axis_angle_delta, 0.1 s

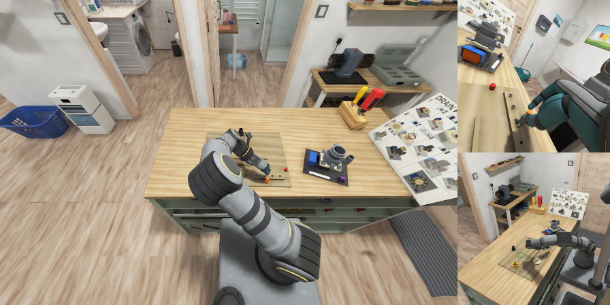R 373 2 70, 6 -37 -93, -70 -68 23, 5, tips 13 27 105, 13 52 105, 5 37 63. Base. Head 0 53. Camera 14 160 676, 60 0 -80, 0 -100 0

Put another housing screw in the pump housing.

position: 0.0 0.2 -0.1; rotation: -0.37 -0.48 -0.79 9.4; gripper: 0.5; thumb: 0.0 0.0 0.0; index: 0.0 0.0 0.0; middle: 0.0 0.0 0.0
base: 0.0 0.0 0.0
head: 0.1 0.0
